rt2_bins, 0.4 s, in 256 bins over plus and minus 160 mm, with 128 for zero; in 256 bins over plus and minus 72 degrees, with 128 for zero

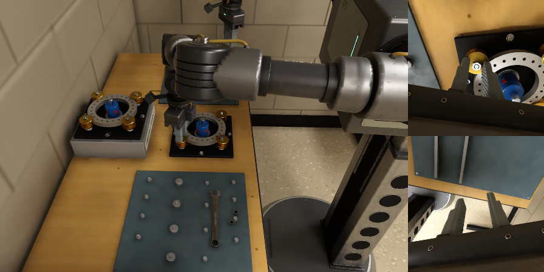R 410 -383 160, 0 0 -100, 50 -87 0, 36. L 537 36 55, 1 0 -100, -26 -97 0, 21. Base. Camera 399 752 727, 7 -73 -68, -100 -10 0

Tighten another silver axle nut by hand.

0 128 128 128 128 128 128 173 128 128 128 128 128 128 255 128 128 128
